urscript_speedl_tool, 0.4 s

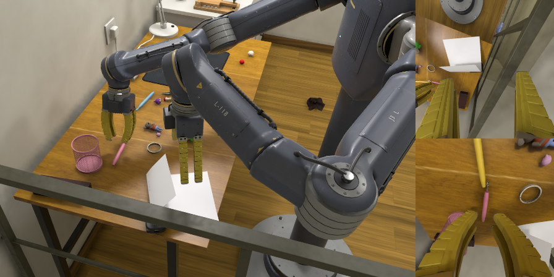R -244 888 951, -5 96 -27, 98 0 -20, 31. L -16 648 632, 0 100 0, 19 0 -98, 110. Camera 953, 4 68 74, 100 -5 0

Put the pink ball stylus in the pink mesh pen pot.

speedl(in_tool([0.004, -0.001, 0.049, 0.00, 0.00, 0.00]), a=5) # right
rq_move(186) # right
speedl(in_tool([0.000, 0.000, 0.000, 0.00, 0.00, 0.00]), a=5) # left
rq_move(0) # left
